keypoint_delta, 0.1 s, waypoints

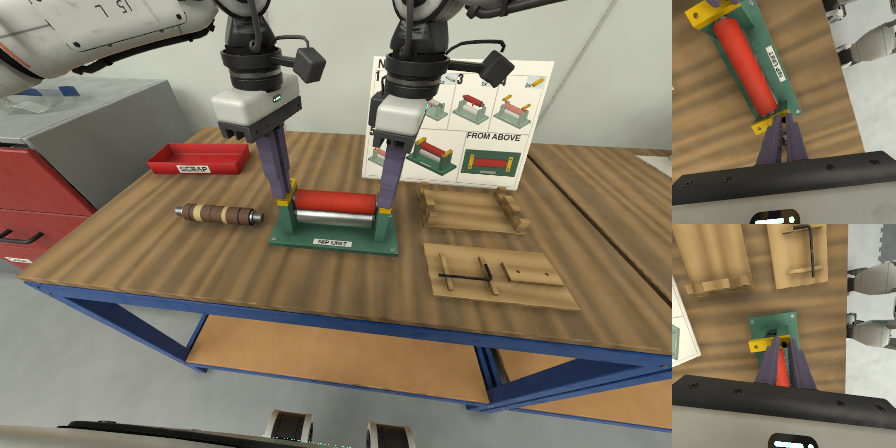R 90 249 310, -1 100 0, -39 0 -92, 15. L -99 247 331, 0 100 0, -38 0 -93, 8. Base. Head 6 46. Camera 375, 0 72 70, 100 0 0

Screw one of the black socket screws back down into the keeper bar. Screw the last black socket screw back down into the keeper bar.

R499499500493500507511500493 L500503500506500487494500509 B500500500 E500499
